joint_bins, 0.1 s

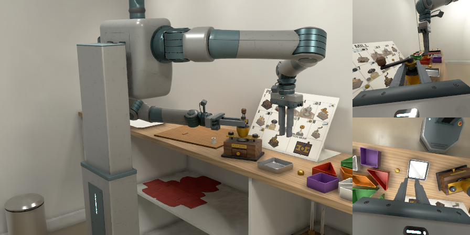R joints 92 63 -112 117 81 -71 -123, 506 -367 156, 1 0 -100, 2 100 0, 25. L joints 27 28 -69 105 97 1 118, 517 -128 159, 41 -91 0, -91 -41 0, 35. Torso joints 880. Base. Camera -842 -1400 607, 59 78 -22, 79 -61 -3

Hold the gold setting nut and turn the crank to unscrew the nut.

132 122 132 131 134 122 136 39 128 128 128 128 128 128 128 40 128 128 128 128
